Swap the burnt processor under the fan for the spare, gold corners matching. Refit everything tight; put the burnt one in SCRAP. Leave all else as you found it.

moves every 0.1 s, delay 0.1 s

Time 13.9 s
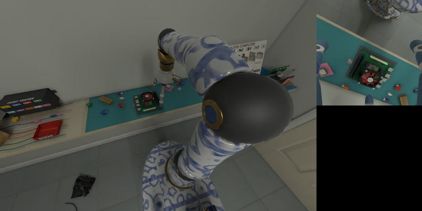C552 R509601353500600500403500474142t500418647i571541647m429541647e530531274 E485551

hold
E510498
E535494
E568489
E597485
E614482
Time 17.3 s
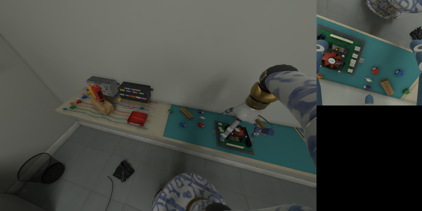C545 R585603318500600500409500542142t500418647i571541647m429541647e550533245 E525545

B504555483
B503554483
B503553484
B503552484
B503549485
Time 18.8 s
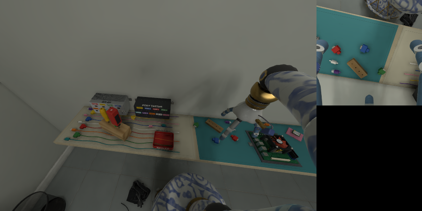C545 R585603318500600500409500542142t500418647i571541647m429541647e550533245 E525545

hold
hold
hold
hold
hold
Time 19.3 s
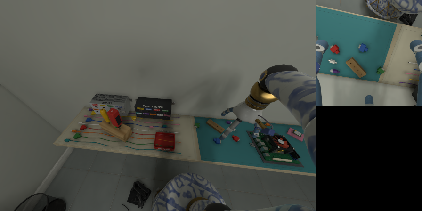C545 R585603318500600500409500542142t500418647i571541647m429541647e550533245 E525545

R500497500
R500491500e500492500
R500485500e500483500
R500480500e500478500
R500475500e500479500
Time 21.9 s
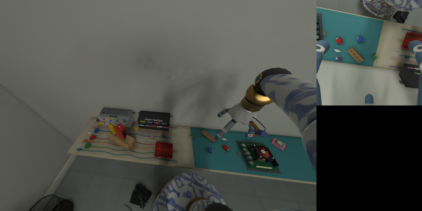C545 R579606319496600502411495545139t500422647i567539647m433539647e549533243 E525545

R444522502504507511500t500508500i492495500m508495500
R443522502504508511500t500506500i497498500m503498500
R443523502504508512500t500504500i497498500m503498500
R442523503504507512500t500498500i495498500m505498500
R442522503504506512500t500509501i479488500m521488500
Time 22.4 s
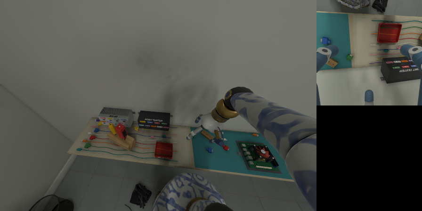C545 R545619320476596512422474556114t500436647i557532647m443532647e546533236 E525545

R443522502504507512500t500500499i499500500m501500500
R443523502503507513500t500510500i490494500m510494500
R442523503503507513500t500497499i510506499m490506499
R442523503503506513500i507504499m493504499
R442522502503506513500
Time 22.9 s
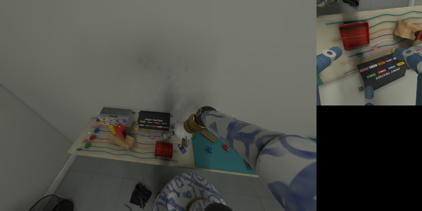C545 R516630322460589521435457563095t500441647i547527647m453527647e546533238 E525545

R442522502502506513500
R443522503502506513500
R446521503502506513500
R449520502502505513500
R450520502501504512500
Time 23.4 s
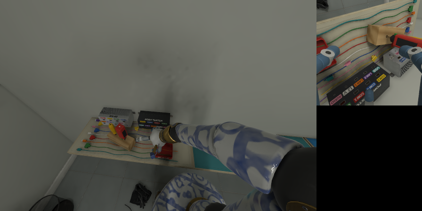C545 R481643323442576529457441568110t500437647i555532647m445532647e542535259 E525545

R450520503501504512500
R456517503501504510500
R466513503502504508500
R479508501501502505500
R491503501501501503500
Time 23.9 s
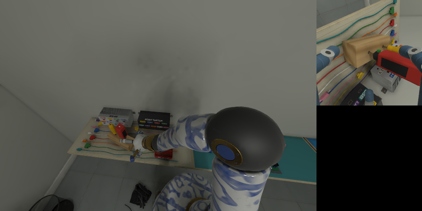C545 R460652324433566534471435570110t500437647i555532647m445532647e532540274 E525545

hold
hold
R499501502
R490511509500498500500
R480520516500496500500
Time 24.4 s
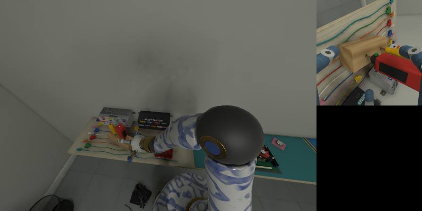C545 R457654325432564535473434570110t500437647i555532647m445532647e529543279 E525545

R475519518
R476512515
R479506510e481510505
R483503505
R488501499
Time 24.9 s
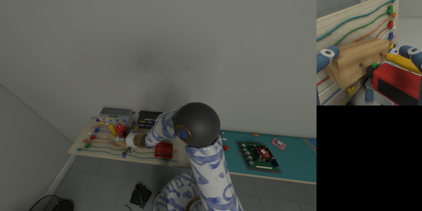C545 R445661332431564532471434569110t500437647i555532647m445532647e521550286 E525545

R493500495e491500494
R496499493e491498491
R496499493e493498492
R497500493e495499494
R498500494m506497501
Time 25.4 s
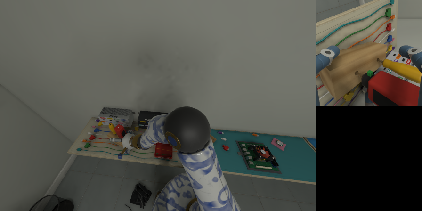C545 R441662330431564533471434569114t500437647i555532647m440534646e515550282 E525545

R498500496m507496501
hold
R503500505m505497501
R506500509m505497501
R510499509
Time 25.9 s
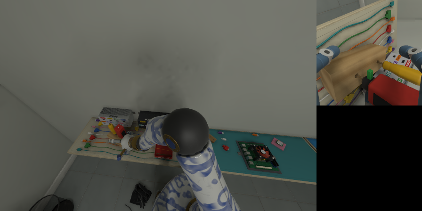C545 R441662330431564533471434569111t500437647i555532647m444532646e515550283 E525545

R514497505m499500500
R521493497
R526490490
R526487485m499501500
R522486485
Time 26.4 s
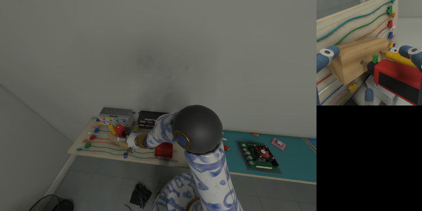C545 R450659330431564533471433569110t500437647i555532647m446531647e521547281 E525545

R513491491
R504497497
hold
hold
hold
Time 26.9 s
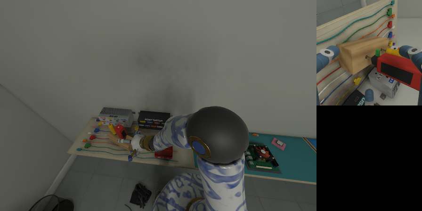C545 R456655326431564533471434569110t500437647i555532647m446532647e526543276 E525545

hold
Re492500494
Re487500490
R500499499t500502500i499499500e488499490
R499490497499498495500t500508500i494496500m505497500e500493484
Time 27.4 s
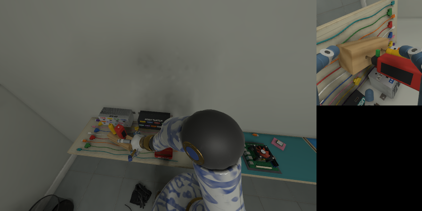C545 R456655326431564533471434569110t500437647i555532647m446532647e522543273 E525545

R498480495499495489500t500512500i490494500m509494500e515487478
R499476495500495487500i490494500m509494500
R499478497500496488500t500507500i490494500m510494500
R497480499499496490500i490494500m510495500
R497481499499496491500t500503500i496498500m509495500
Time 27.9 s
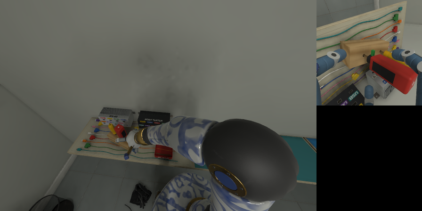C545 R455644324442577526453442567082t500450647i542524647m458524647e530538264 E525545

R497481497499496490500t500505500i496498500m504498500e495496482
R495474497498494486500i497499500m503498500e490498480
R492467497497491482500t500505500e489500487
R492466502497491480500t500501500i499499500
R489470506497492481500t500506499i492495498m509495498
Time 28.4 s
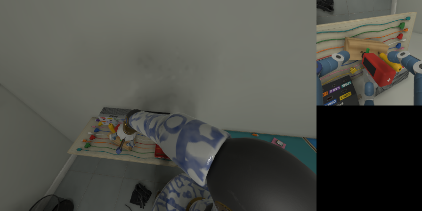C545 R452631323459589518433457561071t500455647i537522647m463521647e527537257 E525545

R485478510496492483500t500502500i499499500m501500500
R483487515496492485500t500505499i494497499m505497499
R483498521496492486500t500500501i503502501m496502501
R484507527495491486500m497502500
R487511527494491486500
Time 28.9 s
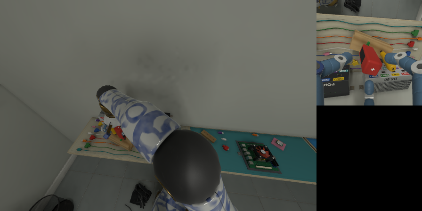C545 R445623330486599507416484551063t500459646i534519646m466519647e511545265 E525545

R493511523495493489500t500499500
R498508515496495493500
R500504507
hold
hold
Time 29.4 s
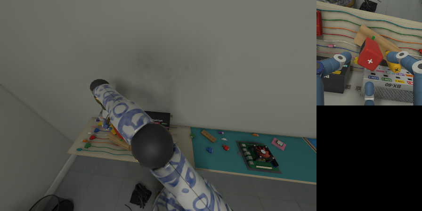C545 R443627339500600500410500544068t500458647i536521647m464521646e498560279 E525545

hold
R500506499501501497500
R500514498501501495500
R500526498
R500535499
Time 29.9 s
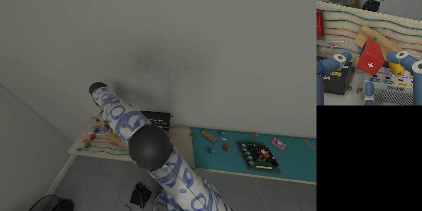C545 R443631338504600501410503544068t500458647i536521647m464521646e496561279 E525545

R501538501
R501537501
R500532501
R500524500e493507500
R500516500
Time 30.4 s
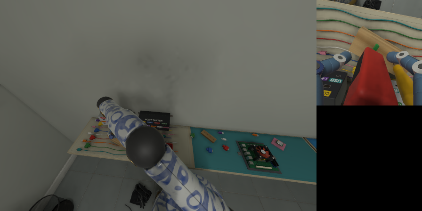C545 R443652339504600500410504544068t500458647i536521647m464521646e492566280 E525545

R500509500
R501504500
R501502500
hold
hold
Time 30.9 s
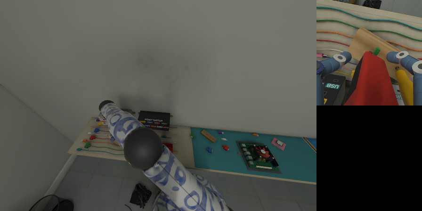C545 R443655339504600501410504544068t500458647i536521647m464521646e492566280 E525545

hold
Rt500506500i495497500m505497500
Rt500512500i490494500m509494500
Rt500512500i489494500m510494500
Rt500513500i489494500m510494500
Rt500503499i496498499m503499499
Rt500510495i485492493m515492494
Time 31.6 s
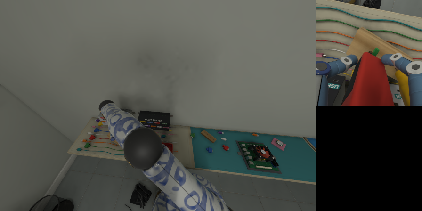C545 R443655339504600501410503544045t500471647i527515647m472515647e492566280 E525545

R500500500t500521489i471484483m529484484
Rt500529484i463479474m538479475
hold
Rt500526486i464481476m536481476
R500495500
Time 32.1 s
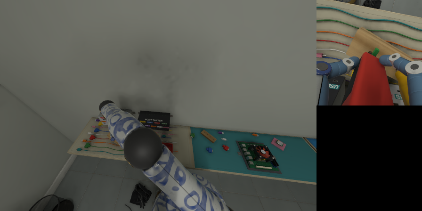C545 R443655339504600501410504544040t500474645i525513645m474514645e492567280 E525545

R500490500
R500483499
R500476499
R500471499
R500470499
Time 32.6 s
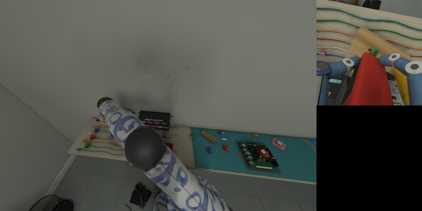C545 R443647338504600501410503544040t500474644i525513645m474513645e494564279 E525545

R502469499
R506467499
R517467497
R531470495
R542475494
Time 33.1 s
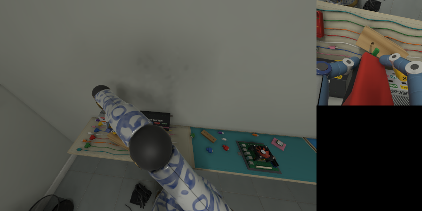C545 R448630337504600501410503544040t500474644i525513645m474513645e501555275 E525545

R549480493
R552486492t500526487i463482476m537482476e532474481
R553490492e531477481
R553493492e532480483
R554494492499500500500e533483484
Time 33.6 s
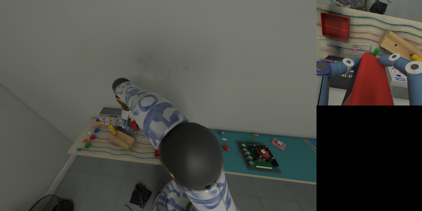C545 R472622334503600501410503544040t500474644i525513645m474514645e516543268 E525545

R554496493
R554497493
R554498492
R554499492
R554500492500500500500
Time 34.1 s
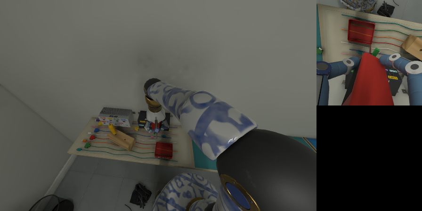C545 R501621330503600501410502544040t500474644i525513645m474514645e534536259 E525545

R554500493
R554500493
R553501492t500525487i463483476m537482476
R554502492
R554502493
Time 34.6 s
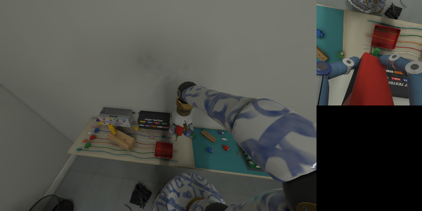C545 R534621326502600501410501544040t500474644i525513645m474514645e549533248 E525545

R553502493
R553502493499500500500
R554503493
R553504493
R553504493
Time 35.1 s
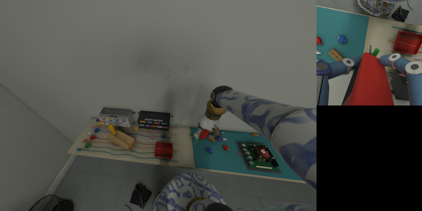C545 R560623322501600500410501544040t500474644i525514645m474514645e553533245 E525545

R554504493
R554504494500500500500
R553504494
R553504493e492503530
R554505493
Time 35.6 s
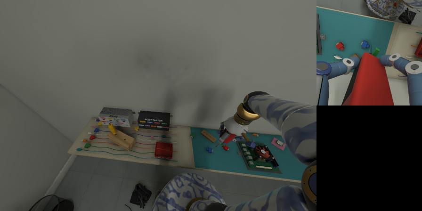C545 R592626318500600500410500544040t500474644i525514645m474514645e551534256 E525545

R553504494t500525488i462484476m538483475
R554505494500501499500
R554505493
R554506493
R554506493
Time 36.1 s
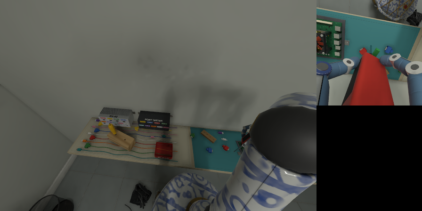C545 R619629314500600500411500545040t500474644i525514645m474514645e553539274 E525545

R553506494e532521529
R553505494501500500500e535523525
R552506494
R547506494
R537504495500500499500
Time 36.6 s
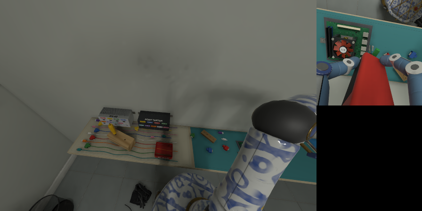C545 R648633310499600500410499545040t500474645i525514645m474514645e572550288 E525545

R523502498
R510501500
hold
R499498500
Rt500523488i462483475m538483474
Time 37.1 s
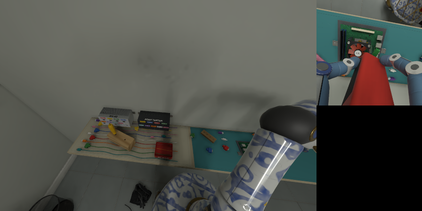C545 R659635309500600500410500544040t500474645i525514645m474514645e581556290 E525545

hold
R500499501
R504500504
R507500506
R505501505
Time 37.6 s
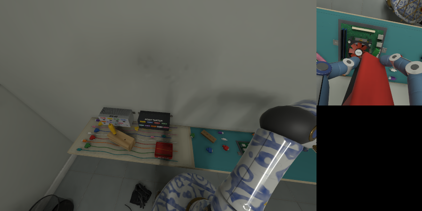C545 R660635310500600500410500544040t500474644i525514645m474514645e582556290 E525545

R501503502
R500504500
R500505500
R500506500
R499506500
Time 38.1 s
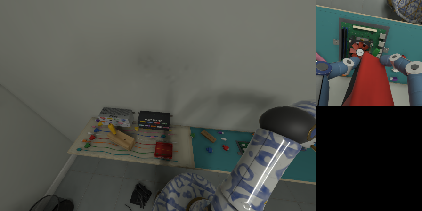C545 R661638311500600500410500544040t500474644i525514645m474514645e583558291 E525545

R499506500
R499507500
Rt500523489i461484475m539483474
hold
hold
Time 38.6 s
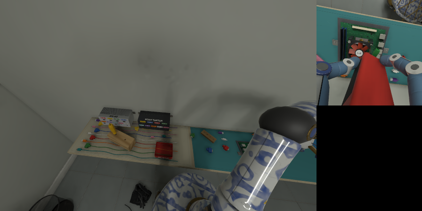C545 R661639311500600500410500545040t500475644i525514645m474514645e584558292 E525545

R498507500
R495507500e495501504
Rt500526486i465480476m535480477
hold
R499505500
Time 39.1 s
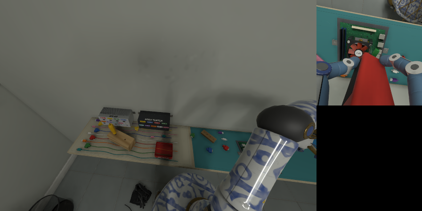C545 R660639311501600500411501545040t500474644i525513645m474513645e582558292 E525545

hold
hold
hold
hold
R499508500
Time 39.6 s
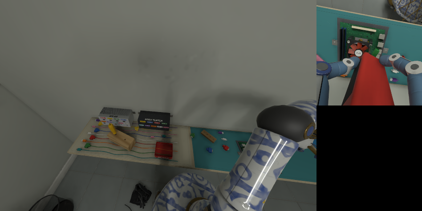C545 R660639311501600500411501545039t500474644i525513645m474513645e582558292 E525545

R499510500i465481477m536482477
hold
hold
R499511501
hold
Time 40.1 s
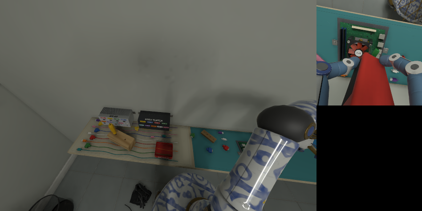C545 R660639311501600501411501545039t500474644i525513645m474513645e582558292 E525545

hold
hold
hold
hold
hold
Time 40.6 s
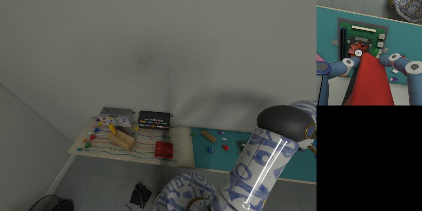C545 R660638311501600501411501545039t500474644i525513645m474513645e582558292 E525545

hold
hold
hold
hold
hold
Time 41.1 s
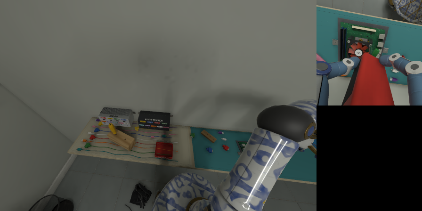C545 R660638311501600501411501545039t500474644i525513645m474513645e582558292 E525545

hold
hold
hold
hold
hold
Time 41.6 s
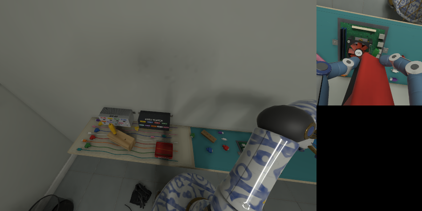C545 R660638311501600501411501545039t500474644i525513645m474513645e582558292 E525545

hold
hold
hold
hold
hold
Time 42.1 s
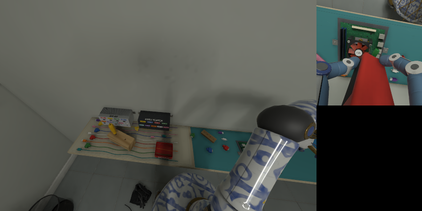C545 R660638311501600501411501545039t500474644i525513645m474513645e582558292 E525545

hold
hold
hold
hold
hold
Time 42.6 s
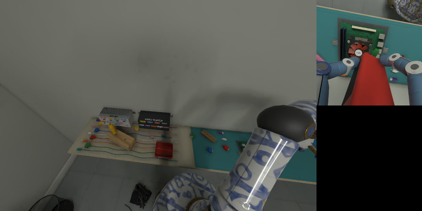C545 R660638311501600501411501545039t500474644i525513645m474513645e582558292 E525545

hold
R502505501
R504499501
R504494500
R503489500
